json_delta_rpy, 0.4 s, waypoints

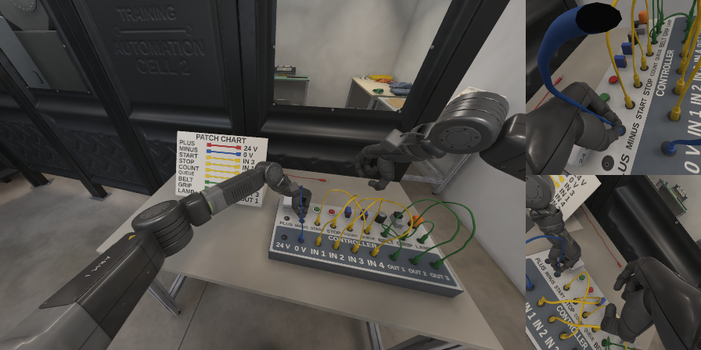R 458 -273 1094, 0 0 -100, 98 21 0, 12, tips 17 28 107, 18 66 107, 6 44 74, -10 40 66, -22 39 60. L 522 -148 889, -27 -16 -95, -50 86 0, 0, tips 9 -38 123, 18 -49 125, 6 -44 66, -10 -42 59, -21 -41 53. Base. Head 0 34. Camera 101 -3 1387, 80 0 -60, 0 -100 0

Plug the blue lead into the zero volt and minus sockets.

{"right": {"position": {"x": 0.9, "y": 0.7, "z": 0.0}, "rotation": {"roll": 0.0, "pitch": 0.1, "yaw": 0.0}, "index": {"index_x": 0.0, "index_y": -0.1, "index_z": -0.1}, "middle": {"middle_x": 0.0, "middle_y": 0.1, "middle_z": -0.2}, "ring": {"ring_x": 0.0, "ring_y": 0.0, "ring_z": -0.2}, "little": {"little_x": 0.1, "little_y": 0.0, "little_z": 0.1}}, "left": {"position": {"x": 0.4, "y": 1.8, "z": -7.4}, "rotation": {"roll": 0.4, "pitch": 0.2, "yaw": 0.2}, "thumb": {"thumb_x": 5.5, "thumb_y": -5.5, "thumb_z": 0.2}, "index": {"index_x": -0.4, "index_y": 4.4, "index_z": -1.2}, "middle": {"middle_x": 0.0, "middle_y": 1.1, "middle_z": 2.9}, "ring": {"ring_x": 0.0, "ring_y": 1.0, "ring_z": 1.3}, "little": {"little_x": 0.0, "little_y": 0.1, "little_z": 2.4}}, "base": {"forward": 0.1, "left": -0.2, "turn_left": 0.0}, "head": {"pan": -0.1, "tilt": 0.0}}
